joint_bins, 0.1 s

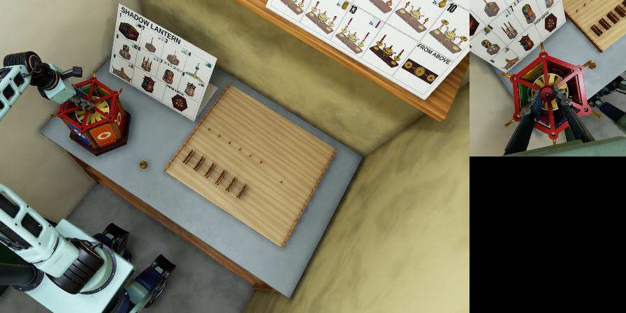R joints -85 34 -50 94 11 54 60, 442 349 230, 29 -13 -95, -40 -92 0, 29. Torso joints 378. Base. Camera 156 -275 1321, 34 9 -93, 53 -84 12

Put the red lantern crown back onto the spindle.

129 129 129 128 128 127 128 1 128 128 128 128
